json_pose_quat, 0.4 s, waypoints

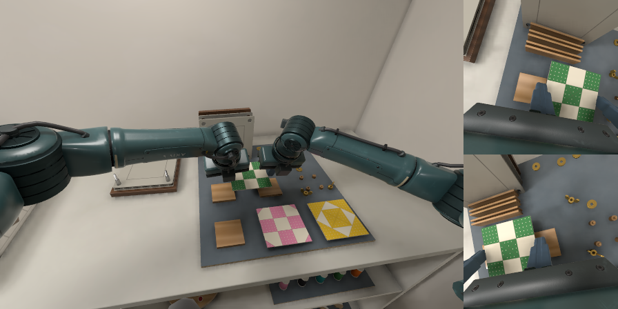R 539 -223 74, 42 3 -91, -7 -100 -7, 0. L 547 -92 72, 42 -8 -90, -4 -100 7, 0. Base. Head -12 38. Camera 114 -17 495, 77 -16 -61, -20 -98 0
{"right": {"position": [0.539, -0.223, 0.074], "rotation": [0.026, -0.975, 0.042, -0.216], "gripper": 0.000}, "left": {"position": [0.547, -0.092, 0.072], "rotation": [0.039, 0.976, -0.014, 0.216], "gripper": 0.000}, "base": [0.000, 0.000, 0.000], "head": [-0.201, 0.660]}

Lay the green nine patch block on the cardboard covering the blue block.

{"right": {"position": [0.543, -0.200, 0.083], "rotation": [0.038, -0.975, 0.036, -0.218]}, "left": {"position": [0.548, -0.080, 0.082], "rotation": [0.047, 0.975, -0.018, 0.214]}, "head": [-0.200, 0.659]}
